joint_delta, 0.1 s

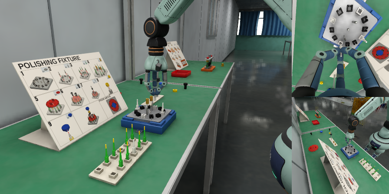R joints 16 28 96 4 47 -17, 484 -144 116, 1 1 -100, 100 -4 1, 1, tips 0 -7 147, 8 5 147, -8 5 147. Torso joints 255. Base. Camera 174 649 347, 39 -88 -29, -91 -41 0

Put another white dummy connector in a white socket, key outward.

R504514511515470469499t500503498i493498496m507499497
